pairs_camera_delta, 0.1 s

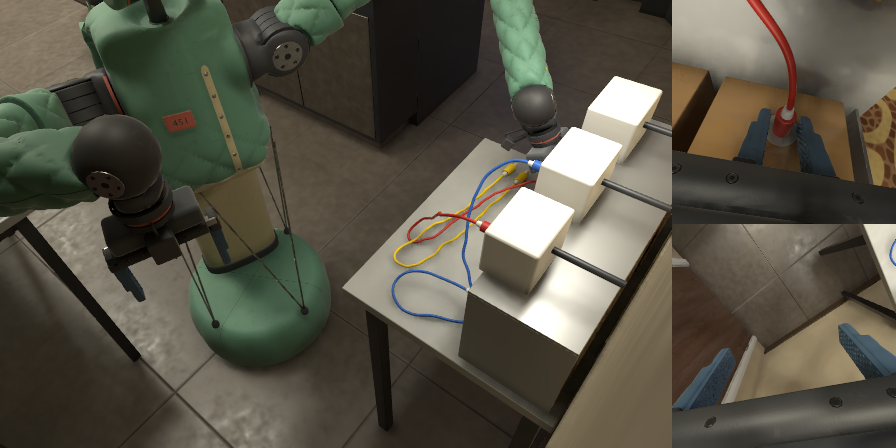R -207 64 714, 10 64 76, 89 -40 22, 110. L 512 -86 1201, 46 78 41, 65 -62 44, 29. Base. Camera 974, -10 -64 -76

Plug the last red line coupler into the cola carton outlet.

R: position x=+0 y=+0 z=+0 | L: position x=-1 y=-2 z=+0 rotation rx=+0.0 ry=-0.1 rz=-0.1 grip=+7 | base forward=+0 left=+0 turn_left=+0.0
